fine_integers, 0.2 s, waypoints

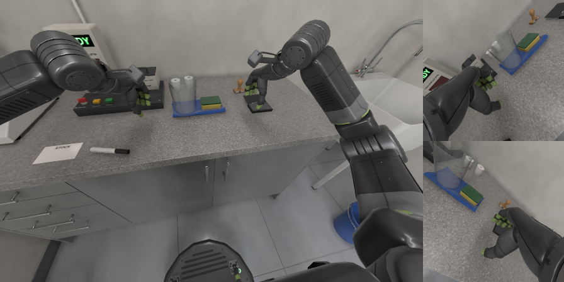R 541 -264 139, 4 0 -100, 100 5 4, 73, tips 15 3 124, 21 91 126, 4 90 125, -13 92 121, -28 93 108. L 551 121 139, 13 -4 -99, -95 28 -14, 37, tips 15 -20 124, 21 -73 125, 4 -73 125, -12 -74 122, -28 -75 109. Camera 120 -17 413, 66 -15 -74, -20 -98 2
54052,-26362,13891,21431,22589,488,7263,1514,296,12446,2116,9087,12573,373,9030,12544,-1286,9158,12146,-2776,9279,10781,55100,12078,13907,-18310,24437,-1723,3733,1465,-2043,12410,2108,-7274,12534,369,-7277,12531,-1244,-7367,12171,-2775,-7524,10939

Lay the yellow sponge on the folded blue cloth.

done
